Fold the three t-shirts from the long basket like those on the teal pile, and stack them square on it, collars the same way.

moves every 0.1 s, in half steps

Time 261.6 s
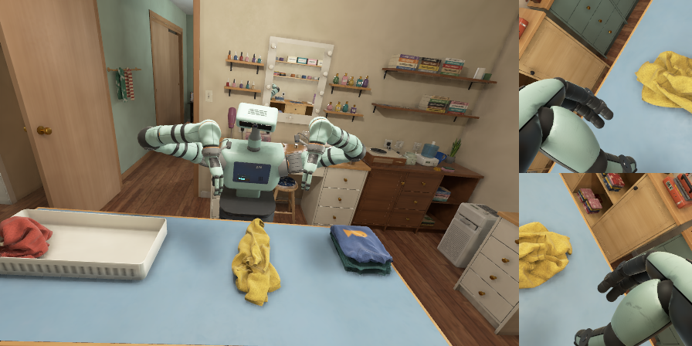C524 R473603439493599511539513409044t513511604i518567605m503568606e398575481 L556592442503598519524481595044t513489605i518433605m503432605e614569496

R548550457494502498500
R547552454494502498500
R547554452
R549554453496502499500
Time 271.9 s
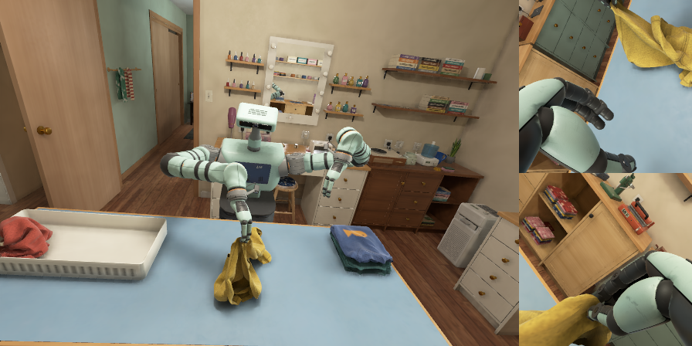C524 R502618396504598480529480406000t514535603i518547606m504543604e427592459 L580597441506599512552487584041t513488605i518434605m503434605e626580509

R545446505491494496500 L530506501498512499500t500497500i500501500m500501500
R545446505493494497500 L532504502498512499500t500499500
R543446505490494498500 L528504500497512501500
R542442502487496495500 L522504500497514503500
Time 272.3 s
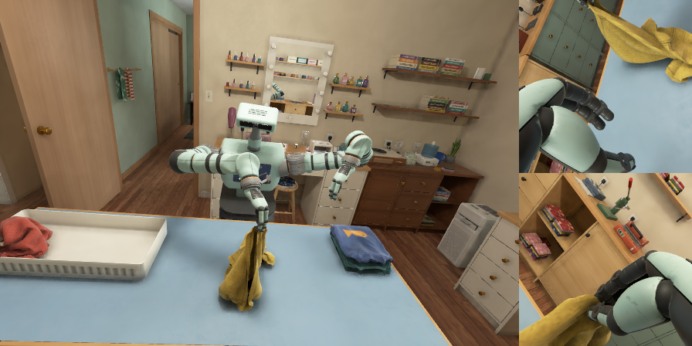C524 R513606396507596474533473409000t514535603i518547606m504543604e435587458 L586599440506599509560489579039t513486605i518434605m503435605e629582512

R541442499487496495500 L517506500496514505500
R539442499487496495500 L515506500494512504500
R539440499487496495500 L515504500494512504500
R541440499487494495500 L516504502494514504500
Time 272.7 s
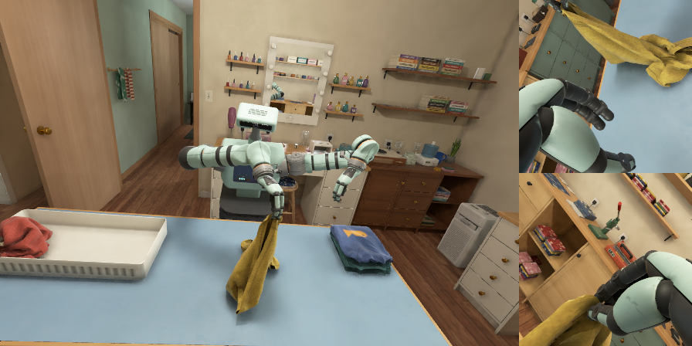C524 R523594394511593466535464413000t514536603i518547606m504543604e444583459 L590601439503600505568495573039t513486605i518434605m503435605e630583515

R541440499485494494500 L515506500494514504500
R541438499485496494500 L515506500496514505500
R541440499485496494500e547476512 L515506500496514505500
R541440499485496494500 L517504500494512504500
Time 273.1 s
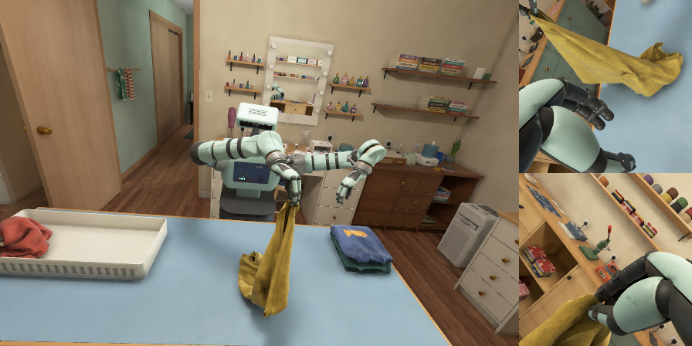C524 R533581393516589457536454419000t514536603i518547606m504543604e453578461 L594603438499600501576500565039t513486605i518434605m503435605e631585518

R532450502489496496500 L513502501494508504500
hold
hold
R493496501
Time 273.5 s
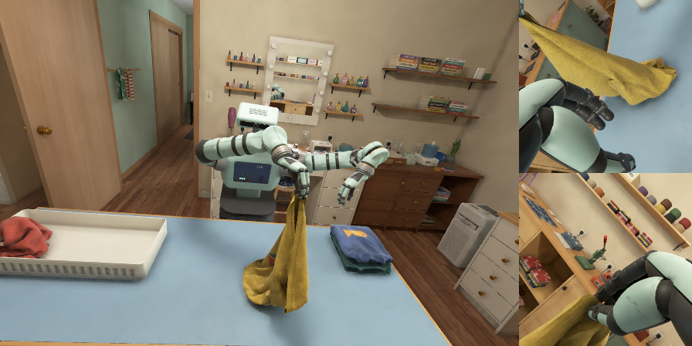C524 R536577393518587454536451421000t514536603i518547606m504543604e458576462 L595604438498600499578502563039t513486605i518434605m503435605e632585519

R497496503
hold
hold
hold
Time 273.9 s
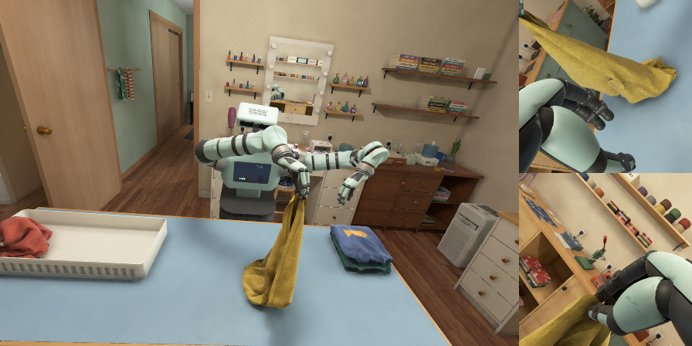C524 R536577393518587454536451421000t514536603i518547606m504543604e458576462 L595604438498600499578502563039t513486605i518434605m503435605e632585519

R494496504
hold
hold
hold
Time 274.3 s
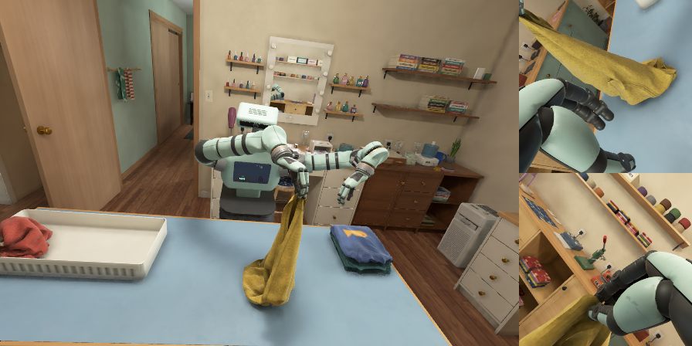C524 R536577393518587454536451421000t514536603i518547606m504543604e458576462 L595604438498600499578502563039t513486605i518434605m503435605e632585519

hold
hold
hold
hold
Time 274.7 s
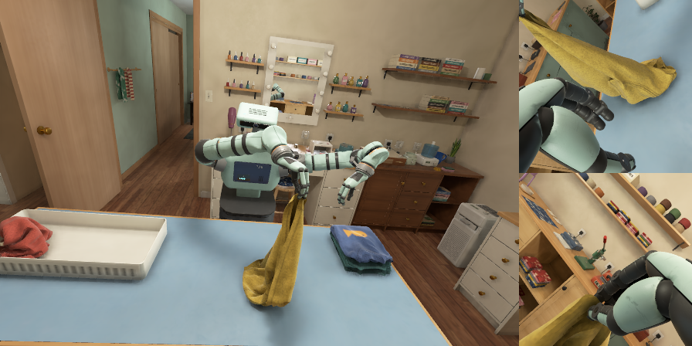C524 R536577393518587454536451421000t514536603i518547606m504543604e458576462 L595604438498600499577502563039t513486605i518434605m503435605e632585519

hold
hold
hold
hold
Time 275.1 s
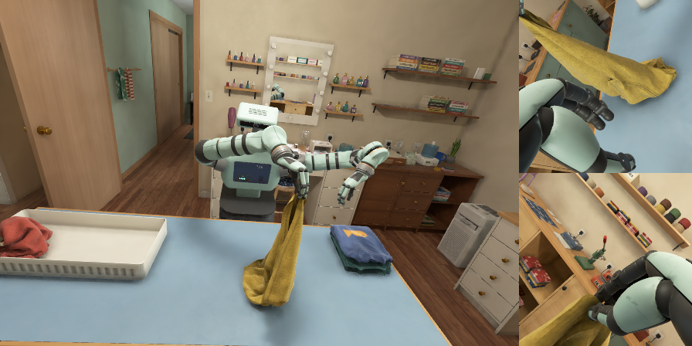C524 R536577393518587454536451421000t514536603i518547606m504543604e458576462 L595604438498600499578502563039t513486605i518434605m503435605e632585519

hold
hold
hold
hold
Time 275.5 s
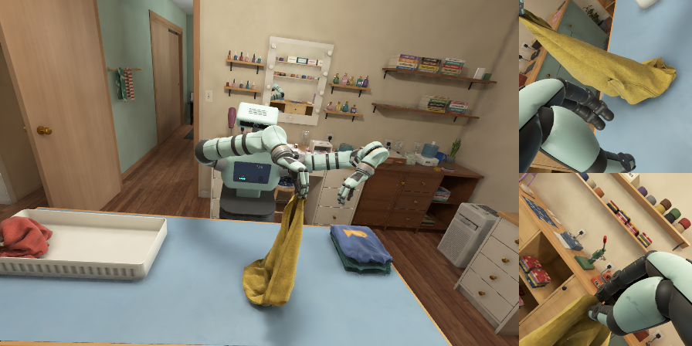C524 R536577393518587454536451421000t514536603i518547606m504543604e458576462 L595604438498600499578502563039t513486605i518434605m503435605e632585519

hold
hold
hold
hold
hold
